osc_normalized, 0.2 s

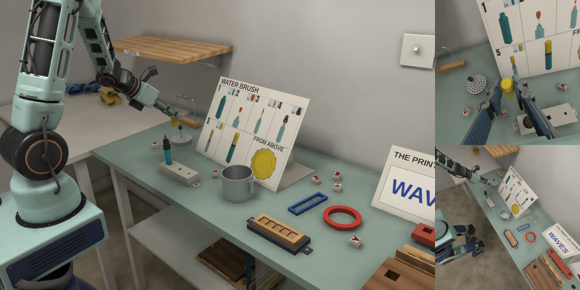R 545 186 196, 73 -5 -68, -7 -100 0, 24. Base. Camera -188 -777 638, 63 65 -43, 70 -72 -7

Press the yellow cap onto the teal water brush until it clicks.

[-0.140, -0.074, 0.026, -0.005, 0.000, -0.073, 0.74, 0.000, 0.000, 0.000]
